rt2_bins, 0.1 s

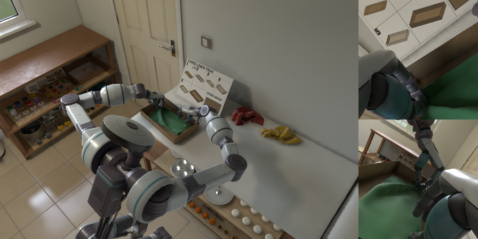R 727 262 840, -9 40 -91, -5 91 40, 29, tips 21 33 153, 30 83 155, 6 83 155. L 705 485 832, 5 0 -100, -100 6 -5, 0, tips 22 -54 151, 30 -65 153, 6 -67 153. Base. Camera -260 -816 2293, 47 53 -71, 71 -70 -6

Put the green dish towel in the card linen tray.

0 128 127 128 128 128 128 192 128 128 128 128 128 128 128 128 128 128 127 128 128 128 128 255 128 128 128 128 128 128 128 128 128 128 128 128
